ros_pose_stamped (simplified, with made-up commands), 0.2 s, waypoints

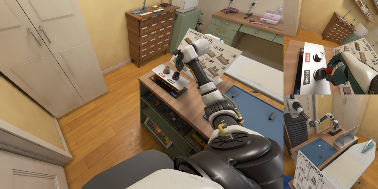R 522 -523 164, 0 0 -100, 94 -34 0, 20, tips 16 28 125, 24 64 125, 6 63 126, -10 43 56, -22 42 51. Base. Head -25 50. Camera 66 -38 643, 57 -27 -77, -42 -91 0
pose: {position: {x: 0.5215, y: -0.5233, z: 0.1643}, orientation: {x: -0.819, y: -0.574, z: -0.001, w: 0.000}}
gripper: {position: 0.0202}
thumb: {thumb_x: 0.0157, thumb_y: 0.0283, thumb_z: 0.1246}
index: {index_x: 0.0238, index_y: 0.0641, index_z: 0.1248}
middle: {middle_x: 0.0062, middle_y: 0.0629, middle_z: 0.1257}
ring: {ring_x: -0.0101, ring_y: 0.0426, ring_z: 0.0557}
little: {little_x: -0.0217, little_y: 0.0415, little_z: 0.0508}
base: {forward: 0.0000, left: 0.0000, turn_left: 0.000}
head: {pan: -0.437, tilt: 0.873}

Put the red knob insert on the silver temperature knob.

pose: {position: {x: 0.5325, y: -0.5188, z: 0.1644}, orientation: {x: -0.819, y: -0.574, z: -0.001, w: 0.000}}
gripper: {position: 0.0054}
thumb: {thumb_x: 0.0167, thumb_y: 0.0452, thumb_z: 0.1196}
index: {index_x: 0.0226, index_y: 0.0566, index_z: 0.1224}
middle: {middle_x: 0.0059, middle_y: 0.0531, middle_z: 0.1218}
ring: {ring_x: -0.0106, ring_y: 0.0421, ring_z: 0.0557}
little: {little_x: -0.0210, little_y: 0.0407, little_z: 0.0517}
base: {forward: 0.0000, left: 0.0002, turn_left: 0.001}
head: {pan: -0.435, tilt: 0.873}
